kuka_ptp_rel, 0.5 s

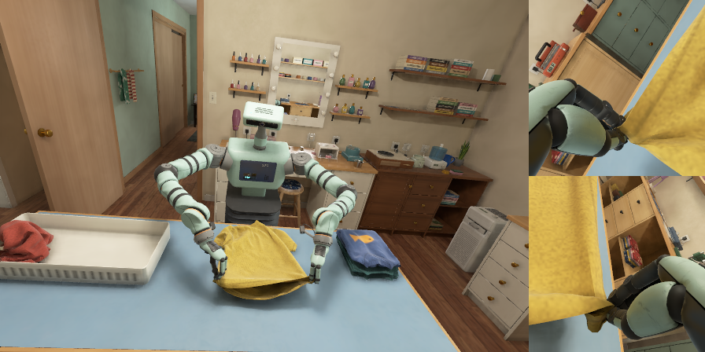R joints 90 56 -75 77 100 -41 -3, 700 -149 897, 28 0 -96, 61 77 18, 0, tips 10 42 101, 17 47 105, 4 42 102. L joints 81 53 -59 81 72 -60 47, 708 170 898, 20 0 -98, -92 34 -19, 0, tips 10 -44 102, 18 -43 105, 2 -42 104. Torso joints 165. Base. Camera 1271 -110 1514, -91 12 -41, 8 99 11

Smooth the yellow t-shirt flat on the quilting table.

R: PTP_REL {A1 -4.12, A2 -12.11, A3 5.79, A4 -21.76, A5 8.76, A6 -0.48, A7 -19.89}
L: PTP_REL {A1 0.32, A2 -9.59, A3 -1.25, A4 -19.02, A5 -1.28, A6 10.36, A7 -12.80}
SET_torso({t1 -2.3})
